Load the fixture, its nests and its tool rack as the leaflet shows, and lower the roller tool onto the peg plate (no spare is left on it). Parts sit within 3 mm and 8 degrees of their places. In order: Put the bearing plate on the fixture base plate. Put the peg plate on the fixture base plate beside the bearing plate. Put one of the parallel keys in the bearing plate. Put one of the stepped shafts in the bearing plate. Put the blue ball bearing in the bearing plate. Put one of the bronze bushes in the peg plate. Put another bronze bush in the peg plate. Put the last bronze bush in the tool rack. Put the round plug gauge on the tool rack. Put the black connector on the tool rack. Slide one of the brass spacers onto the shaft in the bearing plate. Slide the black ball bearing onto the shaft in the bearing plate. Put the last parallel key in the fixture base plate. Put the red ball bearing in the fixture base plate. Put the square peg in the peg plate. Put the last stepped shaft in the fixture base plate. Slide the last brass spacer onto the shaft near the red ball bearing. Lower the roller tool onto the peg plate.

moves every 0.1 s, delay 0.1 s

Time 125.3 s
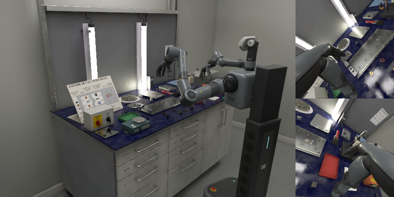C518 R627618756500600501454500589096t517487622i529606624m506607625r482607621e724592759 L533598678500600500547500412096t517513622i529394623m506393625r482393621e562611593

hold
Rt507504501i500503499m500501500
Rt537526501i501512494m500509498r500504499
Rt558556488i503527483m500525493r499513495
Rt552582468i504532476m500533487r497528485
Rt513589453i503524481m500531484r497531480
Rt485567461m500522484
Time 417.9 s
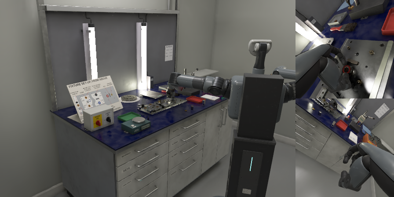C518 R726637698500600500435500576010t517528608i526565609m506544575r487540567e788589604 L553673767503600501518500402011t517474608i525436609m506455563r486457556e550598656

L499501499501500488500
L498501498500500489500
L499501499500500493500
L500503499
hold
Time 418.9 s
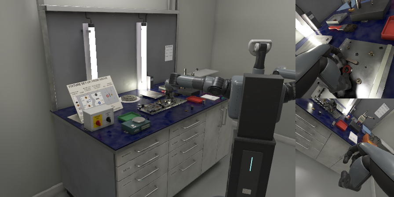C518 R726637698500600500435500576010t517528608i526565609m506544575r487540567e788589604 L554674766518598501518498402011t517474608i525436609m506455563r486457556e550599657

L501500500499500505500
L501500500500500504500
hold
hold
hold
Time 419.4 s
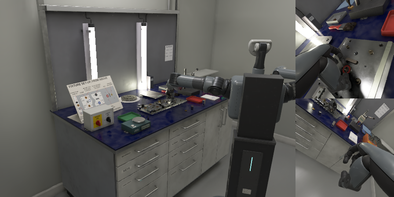C518 R726637698500600500435500576010t517528608i526565609m506544575r487540567e788589604 L554675766510600500518498402011t517474608i525436609m506455563r486457556e551599657

Lt501491497i499509496
Lt501497499i500503499
Lt500501500i500499500
L501500500t500502500i500498500
Lt500503500i500497500
Lt500505500i500494500m500501503r500501502
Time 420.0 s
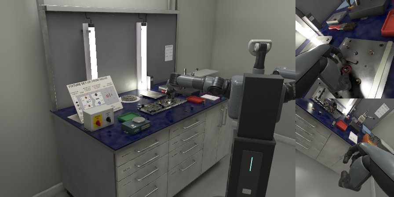C518 R726637698500600500435500576010t517528608i526565609m506544575r487540567e788589604 L554675766510600500518498402012t517474608i526436610m506455563r486457556e551599657

Lt500502500m500501507r500501505
Lm500501509r500501505
Lt500499499r500501505
Li500500499m500500505r500501505
L500499500r500501504
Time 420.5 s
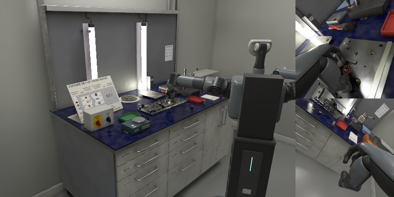C518 R726637698500600500435500576010t517528608i526565609m506544575r487540567e788589604 L554675767510600500518498402017t517477608i526430610m506457572r487458562e551599657

L501491498r500501503
L503483495r500501502
L511481486500501501500
L519484477m500500501
L527490468499501502500
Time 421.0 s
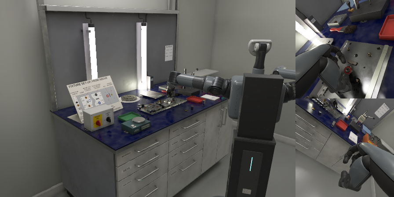C518 R726637698500600500435500576010t517528608i526565609m506544575r487540567e788589604 L556669764509600500518498402017t517477607i526430609m506457574r487460566e549594654

L533495462499502502500
L535497460500502502500
L535498459500502502500
L536498459499502502500
L535499460499502502500
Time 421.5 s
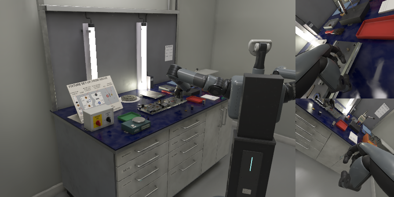C518 R726637698500600500435500576010t517528608i526565609m506544575r487540567e788589604 L573666745505600500515500401017t517477607i526430609m506457575r487460567e546581643

L533501462500502502500
L530503466500502501500
L524506473499502501500
L517508481
L509507490
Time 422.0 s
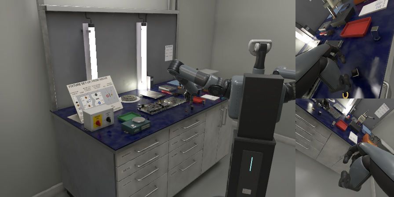C518 R726637698500600500435500576010t517528608i526565609m506544575r487540567e788589604 L589667726501600500511500401017t517477607i526430609m506457575r487460567e547574637

L503503497
hold
hold
L500507502500501501500t500498500i500502500
L500514504m500500499
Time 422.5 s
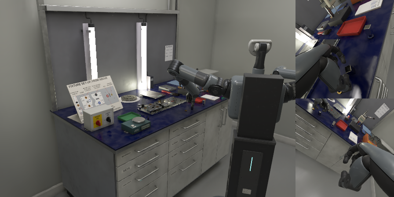C518 R726637698500600500435500576010t517528608i526565609m506544575r487540567e788589604 L592669724501600500511500401017t517477607i526430609m506457575r487460567e547574638

L500515503m500499500
L500511502t501498500i500502500m500500499
L500506500t501500500i500500501m500500501
L500502500i500499500
L500501500t500501500i500499500
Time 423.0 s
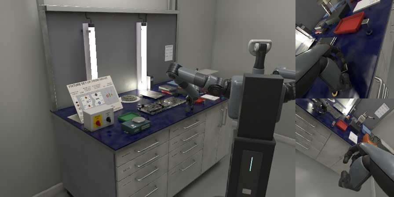C518 R726637698500600500435500576010t517528608i526565609m506544575r487540567e788589604 L592675725500600499510499401013t518475607i526433609m506456575r487460567e546579640

hold
hold
Lm500500499
Lt500498500i500503500
Lt500495500i500505500
hold
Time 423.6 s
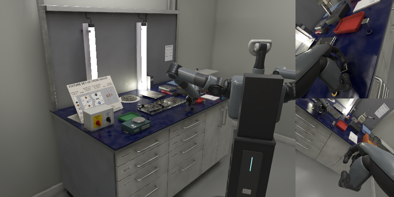C518 R726637698500600500435500576010t517528608i526565609m506544575r487540567e788589604 L592675725500600500510500401014t518475607i526432609m506456575r487460567e546580640

Li500505500
Li500505500
Lt500499500i500505500
Lt500500499i500502499
Lt501494497i500506496m500500498r500500498
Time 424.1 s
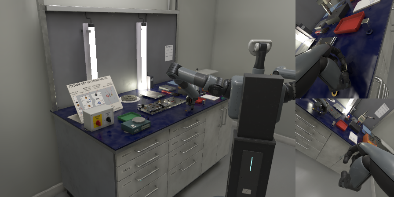C518 R726637698500600500435500576010t517528608i526565609m506544575r487540567e788589604 L592675725500600500510500401007t518471608i525439609m506456575r487460567e546580640

Lt501489495i499510494m500500497r500500497
Lt501488495i499510494m500500497
Lt501487495i499513493m500500497r500500497
L500497500m500500497r500500497
L500495500t502487495m500500497
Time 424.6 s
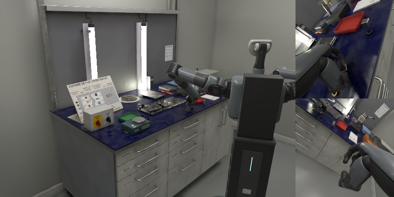C518 R726637698500600500435500576010t517528608i526565609m506544575r487540567e788589604 L592675725500600500510500401005t517470607i525440609m506456571r487460563e546580640

L500492500m500500497r500500497
L500490500
L500487500m500500497r500499497
L500487499
L500492499
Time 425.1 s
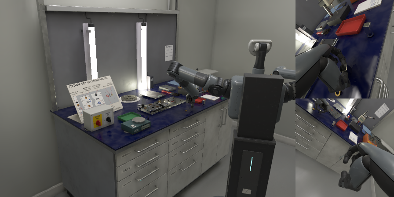C518 R726637698500600500435500576010t517528608i526565609m506544575r487540567e788589604 L592671725500600500510500401005t517470607i525440609m506456567r487460559e546577639

Lt503487495m500499498r500499499
hold
hold
L491496500500497500500m500500499r500499499
L482491500500494500500
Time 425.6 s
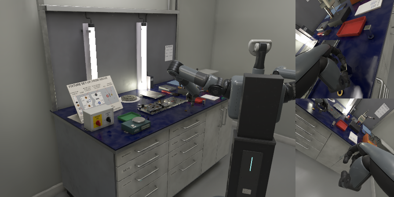C518 R726637698500600500435500576010t517528608i526565609m506544575r487540567e788589604 L592669725500600500510500401006t517470607i525440609m506455564r487458557e546575638

L473489499501491500500
L466489499501489500500e503485486
L458490499500486500500e504485486
L452490500500483500500e505485487
L448492500500482500500
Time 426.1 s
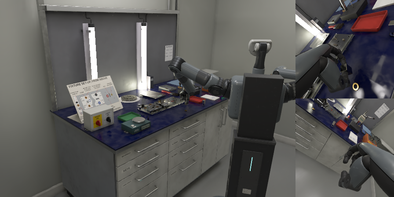C518 R726637698500600500435500576010t517528608i526565609m506544575r487540567e788589604 L576663725500600501528501404006t517470607i525440609m506455563r486457557e548567632

L448493500500482500500
L448495499500482500500
L448496499501482500500
L448497499501483500500
L449498499500483500500
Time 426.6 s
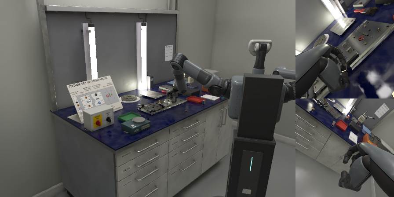C518 R726637698500600500435500576010t517528608i526565609m506544575r487540567e788589604 L548659724501600502558501418006t517470607i525440609m506455563r486457557e550562628

L449499500500482501500
L450501500500482501500
L454503499500484501500
L460505499501487500500
L469506499501489501500
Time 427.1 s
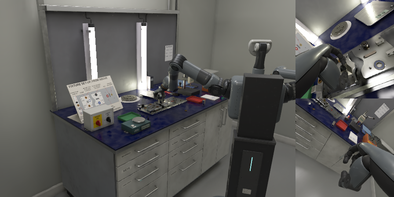C518 R726637698500600500435500576010t517528608i526565609m506544575r487540567e788589604 L521659724501600503580501441005t517470607i525440609m506455563r486457557e549565630

L478506500500492501500
L489503500500496501500
L497501500
L501500500
hold
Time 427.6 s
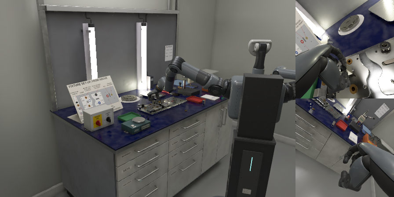C518 R726637698500600500435500576010t517528608i526565609m506544575r487540567e788589604 L511662724500600504587502451005t517470607i525440609m506455563r486457557e548568632

L500499500
hold
L500502499500501496500
L501506499500502488500
L499507499500502485500
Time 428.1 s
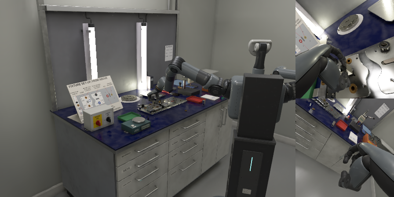C518 R726637698500600500435500576010t517528608i526565609m506544575r487540567e788589604 L511662723504600504586498450005t517470607i525440609m506455563r486457557e548568632

L497506500500501488500
L497505500500500492500
L499504500
L499502500
L497501500
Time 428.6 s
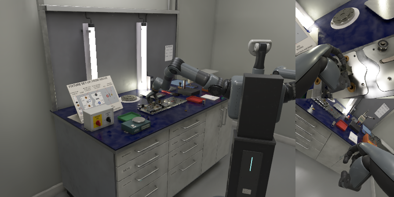C518 R726637698500600500435500576010t517528608i526565609m506544575r487540567e788589604 L511665723521598504584484449005t517470607i525440609m506455563r486457557e547570634

L496500499
L496500499
L497500500500500503500
L500501500500500508500
L502501500500500511500
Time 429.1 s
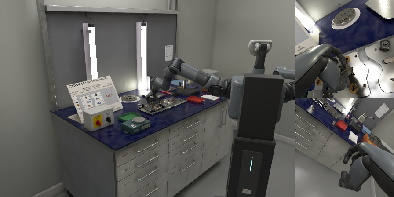C518 R726637698500600500435500576010t517528608i526565609m506544575r487540567e788589604 L510665723517598504585487449006t517470607i525440609m506455563r486457557e547571634

L502501500500500512500
L502502500500500510500
L503502500501500507500
L502502500501500504500
L501501500
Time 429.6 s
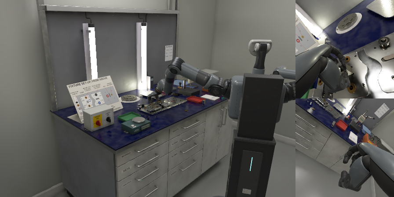C518 R726637698500600500435500576010t517528608i526565609m506544575r487540567e788589604 L511666723500600504586502448006t517470607i525440609m506455563r486457557e547570634

L501501500
hold
L501500500
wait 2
L501501500t503487495i499514491
L501502500
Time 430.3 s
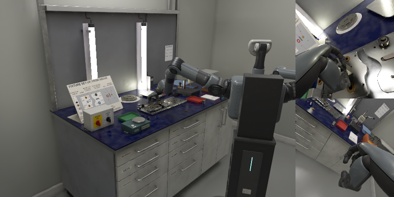C518 R726637698500600500435500576010t517528608i526565609m506544575r487540567e788589604 L511666723499600504586503449006t517470607i525440609m506455563r486457557e547570634

L500502500
L500502500
hold
hold
hold
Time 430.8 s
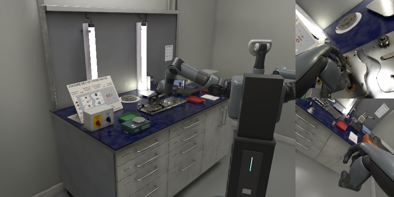C518 R726637698500600500435500576010t517528608i526565609m506544575r487540567e788589604 L511667723499600504586503448006t517470607i525440609m506455563r486457557e547571634

hold
hold
L500500499
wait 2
Lt502493498i500507496
Lt500501500i500501500
Li500499500
Lt500502500i500498500
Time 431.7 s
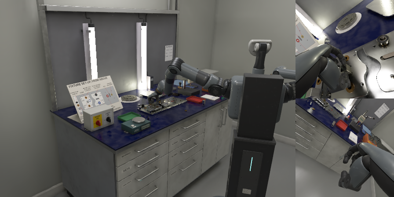C518 R726637698500600500435500576010t517528608i526565609m506544575r487540567e788589604 L511667723500600504586503448007t517471608i525440609m506455563r486457557e547570634

Lt500502500i500497500
Lt500503500
Li500498500
Lt501500500i500498500m500501504r500501504
Lt500499500m500501507r500502506
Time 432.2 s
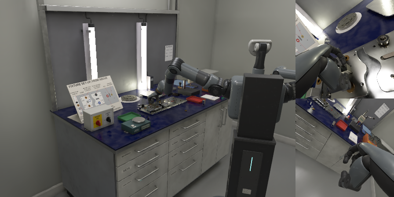C518 R726637698500600500435500576010t517528608i526565609m506544575r487540567e788589604 L511668723499600504586503449012t517474607i525436609m506455564r486457557e547570634

Lm500501509r500503507
L500497500t500499500m500500506r500501505
L500491500m500499504r500500504
L500486500m500499502
L500484500499500500500m500500502r500500502
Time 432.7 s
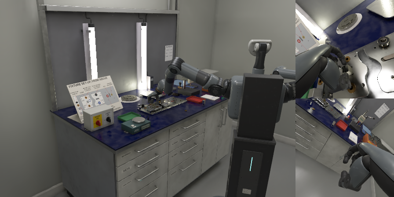C518 R726637698500600500435500576010t517528608i526565609m506544575r487540567e788589604 L511665723499600504586503449011t517473608i526435609m506456573r487460565e547570633

L501487500
hold
hold
hold
hold
hold
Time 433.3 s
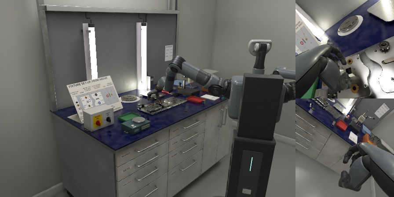C518 R726637698500600500435500576010t517528608i526565609m506544575r487540567e788589604 L511661723500600503586502449010t517473608i526435609m506456575r487460567e548567632

Lt500502504i500495505m500500504
Lt499513512i501483513m500498520
Lt499527516i503468515m500471544
Lt500533511i503468509m500445544
Lt501527503i502476500m500446528
Lt501516498m500461507
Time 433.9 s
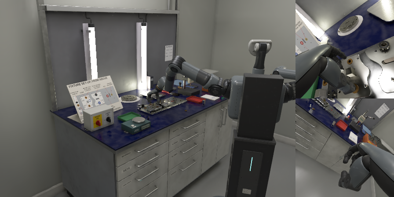C518 R726637698500600500435500576010t517528608i526565609m506544575r487540567e788589604 L511661723500600503586502449075t516502624i528400625m506421623r487460567e548567632

Lm500482500
hold
L499498499t500498500i500501500m500503499
L499491496500498500500t500492502i499506500m500511500
L498484493500495500500t500488502i499510500m500512500
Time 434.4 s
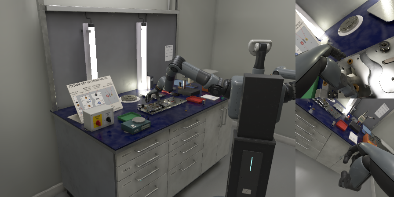C518 R726637698500600500435500576010t517528608i526565609m506544575r487540567e788589604 L511660723500600503586502449096t517511622i528400625m506396624r487460567e548567632

L497483487500492500500t500485501m500513500
L496488480499488500500t500488500i499508499m500512500
L494492474499485500500t500491500i499510500m500512500
L494494471499483500500t500490500i499511500m500512500
L493496470499482500500t500488500i499511500m500512500
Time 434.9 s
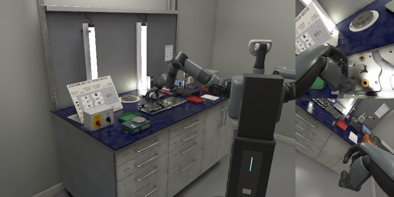C518 R726637698500600500435500576010t517528608i526565609m506544575r487540567e788589604 L509654713499600503595502468061t517493624i527415625m506416625r487460567e551561628

L493497470499481500500i499511500m500512500
L494498470498481500500t500491500i499512500m500510500e503494492
L494500470498481500500t500491500i499506500m500505500e502496492
L493502470499482500500t500499500m500501500
L493504469499482500500t500495499i500505499m500505499r500500499
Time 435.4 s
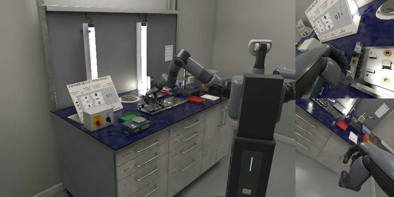C518 R726637698500600500435500576010t517528608i526565609m506544575r487540567e788589604 L505653697499600502600501502032t517479624i526430625m506431625r487460567e554556623

L493507469499482499500t500498500i500502500m500501500r500500501
L494510470499481499500t500496499i500503499m500502499r500500501
L494512470499481500500t500489498i500505499m500504499r500500498
L494513470499482500500t500498500i500501500m500501500r500500499
L493513470499482499500t500494499i500502500m500502500r500500498
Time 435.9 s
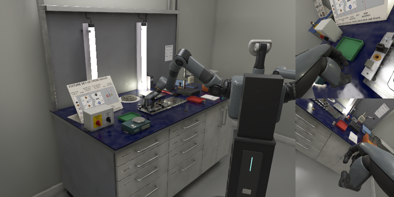C518 R726637698500600500435500576010t517528608i526565609m506544575r487540567e788589604 L502658680499600501593501536020t517472623i525435624m506435624r487460566e555555622

L493513471499482499500t500504501i500497501m500497501r500500501
L495517475499485500500
L497518482499489500500
L498512490499494500500
L499504497
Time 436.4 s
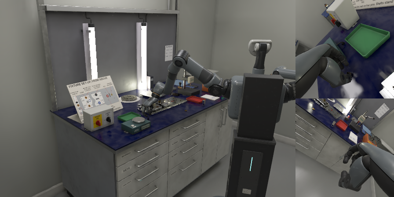C518 R726637698500600500435500576010t517528608i526565609m506544575r487540567e788589604 L499666668500600500580500559025t517474623i525433625m506432625r487460566e553557624

L500500500500500500500
hold
L501500500
L503502500
L504504500
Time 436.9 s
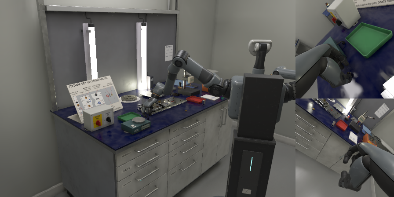C518 R726637698500600500435500576010t517528608i526565609m506544575r487540567e788589604 L499667667500600500580500560025t517474623i525432625m506432625r487460566e553558624

L503507501
L502509500
L500509500
L500507500
L500505500
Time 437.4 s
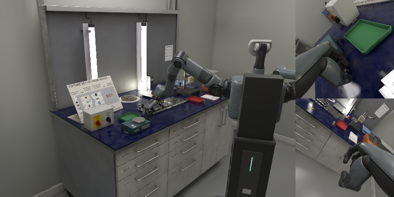C518 R726637698500600500435500576010t517528608i526565609m506544575r487540567e788589604 L500671668500600500580500560025t517474623i525432625m506432625r487460566e552559626

L500503499
hold
hold
L500500500
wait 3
Lt500495500i499506500m500505500
hold
Lt500495500i499506500m500505500
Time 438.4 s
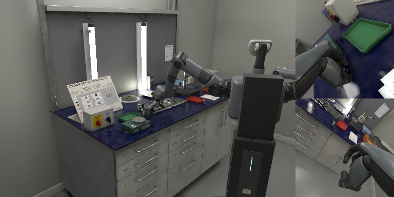C518 R726637698500600500435500576010t517528608i526565609m506544575r487540567e788589604 L500672668500600500580500560024t517474623i525433625m506433625r487460566e551560626

Lt500496500i499506500m500505500
Lt500496500i499506500m500505500
Lt500496500i499507499m500505500
Lt500496500i499507499m500505500
Lt500501500i500502500m500505500
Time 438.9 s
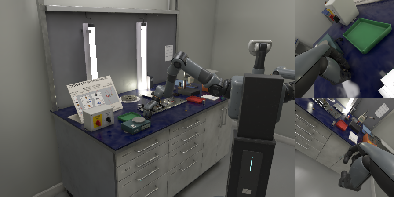C518 R726637698500600500435500576010t517528608i526565609m506544575r487540567e788589604 L500672668500600500580500560008t517467624i524443625m506441625r487460566e551560626

Lm500503500
Lt500495499i500501499m500501499
Lt500490497i500504498m500501498r500500497
Lt500493498i500502499m500500499
L500499500i500502500m500503499r500500497
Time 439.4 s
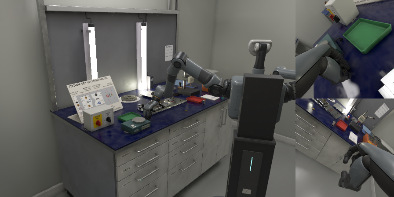C518 R726637698500600500435500576010t517528608i526565609m506544575r487540567e788589604 L500672668500600500580500560003t517465623i524446624m506444625r487460566e551560626

L500496500t501495499i500503499m500504498r500500497
L500493500t501494499m500505498r500500497
L500491500
L501489500r500500497
L500487500
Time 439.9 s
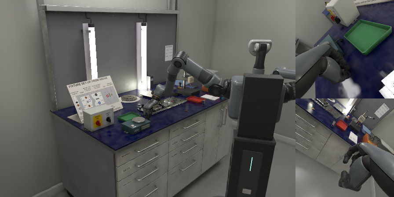C518 R726637698500600500435500576010t517528608i526565609m506544575r487540567e788589604 L500669667500600500580500560002t517464623i524447624m506444624r487460561e552559625

L500489500
Lr500499498
hold
hold
Lr500498499
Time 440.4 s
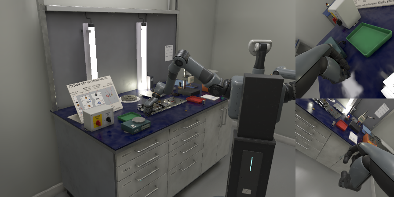C518 R726637698500600500435500576010t517528608i526565609m506544575r487540567e788589604 L500665667500600500580500560002t517464624i524447624m506444625r487459558e554557624

L500499501
L504496508500503500500
L509494516500506500500
L514492524500508500500
L519491530500510500500
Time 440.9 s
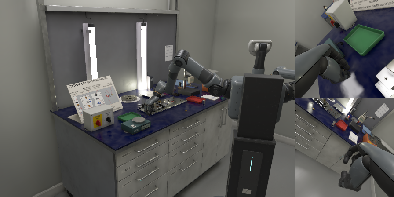C518 R726637698500600500435500576010t517528608i526565609m506544575r487540567e788589604 L503664672500600500583500555002t517464624i524447624m506444625r486457557e554557624

L523490537500513500500
L525491543500515501500
L527493545500515501500
L527495545500515500500
L527496545500516500500
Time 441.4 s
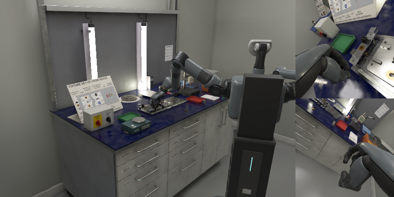C518 R726637698500600500435500576010t517528608i526565609m506544575r487540567e788589604 L516659694499600500594501533002t517464624i524447624m506444625r486457557e552560627

L527497546500516501500
L528498546501516501500t500493498
L527498546501516500500
L527497545501516500500
L527497545501516500500
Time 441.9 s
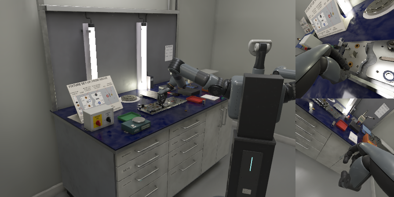C518 R726637698500600500435500576010t517528608i526565609m506544575r487540567e788589604 L530658718498600500600502504002t517464623i524447624m506444625r486457557e547571636

L528497546501516501500
L528497546501516501500t501491497i500503499m500505498
L528498546501515501500t501490497i500504499
L528499546502515500500e508526527
L528501545502516500500m500506497e511524527
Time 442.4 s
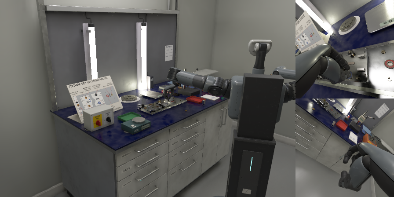C518 R726637698500600500435500576010t517528608i526565609m506544575r487540567e788589604 L545657743497600500597503475001t517463623i524447624m506443625r486457557e547588649

L528503545502516501500
L527509544501516501500
L527512544501516500500
L524513539502514500500
L520512532502511500500
